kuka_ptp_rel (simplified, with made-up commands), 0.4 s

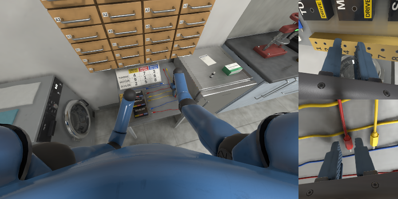R joints 3 39 49 -5 -105 163, 586 -263 27, -29 -6 -95, 22 -98 0, 24. L joints -19 3 113 -19 -103 98, 488 150 93, 31 23 -92, -95 12 -28, 24. Torso joints 624. Base. Camera 97 -3 794, 50 -2 -86, -4 -100 0

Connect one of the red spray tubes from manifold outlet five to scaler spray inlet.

R: PTP_REL {A1 -0.04, A2 0.62, A3 -2.87, A4 0.17, A5 2.54, A6 0.40}
